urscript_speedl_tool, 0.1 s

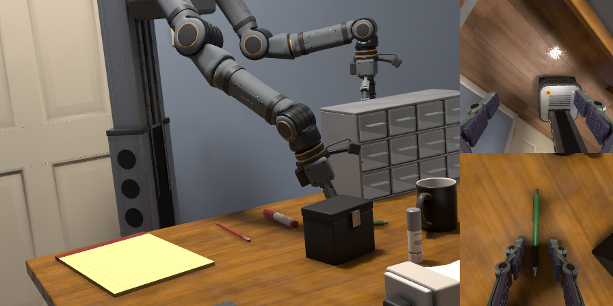R 195 440 1435, 36 93 -2, -7 0 -100, 37. L 381 300 2048, 0 100 0, -33 0 -94, 106. Camera 1222, -2 19 98, 100 10 0

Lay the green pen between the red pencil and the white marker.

speedl(in_tool([-0.004, -0.003, 0.000, 0.00, 0.00, 0.00]), a=5) # right
rq_move(167) # right
speedl(in_tool([0.000, 0.000, 0.000, 0.00, 0.00, 0.00]), a=5) # left
rq_move(0) # left
